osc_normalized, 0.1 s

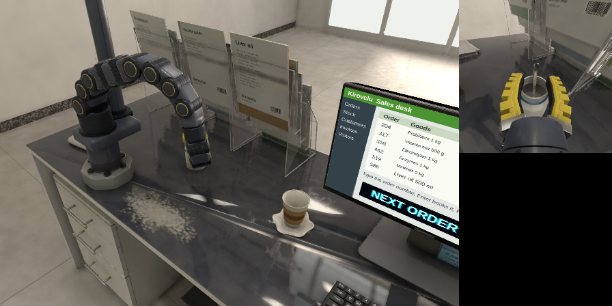R 197 224 128, -77 62 -14, 63 78 0, 38. Camera 907 -433 707, -54 63 -56, 76 65 0

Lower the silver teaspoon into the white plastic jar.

[0.043, -0.034, 0.052, -0.021, -0.036, 0.000, -0.05]
